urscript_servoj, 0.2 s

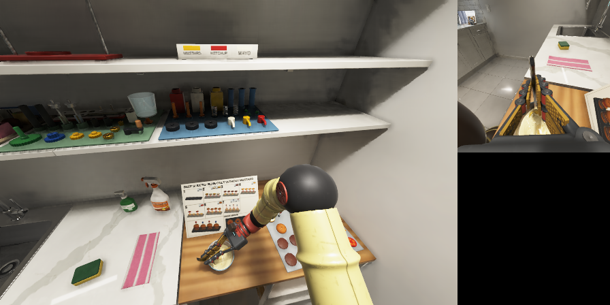R joints -5 11 38 112 63 73 19, 343 268 130, -38 82 -42, 90 43 1, 9. Torso joints 256. Base. Camera 64 192 866, 82 -3 -57, -4 -100 0
servoj([-0.0905, 0.1909, 0.6561, 1.9480, 1.1018, 1.2736, 0.3290])
rq_move(238)
set_torso([0.256])
set_base([0.000, 0.000, 0.0000])

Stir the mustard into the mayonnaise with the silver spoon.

servoj([-0.0176, 0.1923, 0.6557, 1.9527, 1.0319, 1.2958, 0.3159])
rq_move(255)
set_base([0.000, 0.000, 0.0004])
